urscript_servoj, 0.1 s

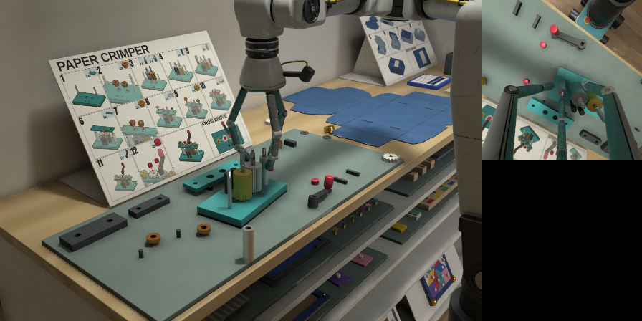R joints 95 30 -88 125 92 -92 1, 459 -9 79, -1 -2 -100, -8 100 -2, 35, tips 0 -24 199, 21 12 199, -21 12 199. Torso joints 302. Base. Camera -152 692 485, 63 -66 -40, -72 -69 -1
servoj([1.6525, 0.5187, -1.5422, 2.1822, 1.6004, -1.6123, 0.0117])
rq_move(203)
set_thumb([0.000, -0.024, 0.199])
set_index([0.021, 0.012, 0.199])
set_middle([-0.021, 0.012, 0.199])
set_torso([0.302])
set_base([0.000, 0.000, 0.0000])

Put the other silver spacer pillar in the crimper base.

servoj([1.6672, 0.5171, -1.5279, 2.1817, 1.6231, -1.6225, 0.0135])
rq_move(204)
set_index([0.021, 0.013, 0.199])
set_base([0.000, 0.000, -0.0001])
